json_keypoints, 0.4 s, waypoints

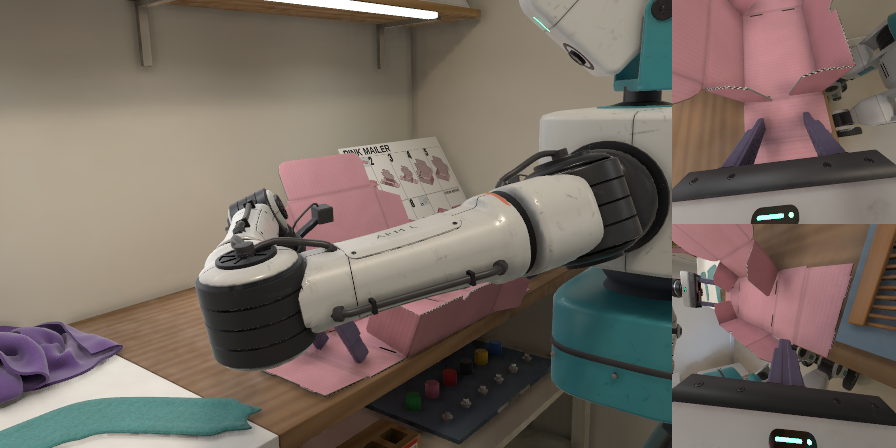R 342 -228 56, 5 74 -67, -1 -67 -74, 0. L 424 176 19, -1 -53 -85, -100 2 0, 71. Base. Camera -168 806 380, 67 -72 -20, -74 -67 -4
{"right": {"points": [336.7, -316.9, 136.8, 342.3, -221.5, 63.6, 342.1, -234.9, 48.8]}, "left": {"points": [424.6, 239.9, 120.5, 377.9, 176.8, 19.0, 469.1, 175.0, 19.1]}, "base": [0.0, 0.0, 0.000]}

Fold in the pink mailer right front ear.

{"right": {"points": [285.2, -313.5, 134.8, 286.8, -220.1, 58.9, 286.5, -233.9, 44.5]}, "left": {"points": [424.6, 239.2, 110.2, 378.7, 177.0, 8.1, 468.4, 175.4, 8.1]}, "base": [0.1, 0.0, 0.000]}
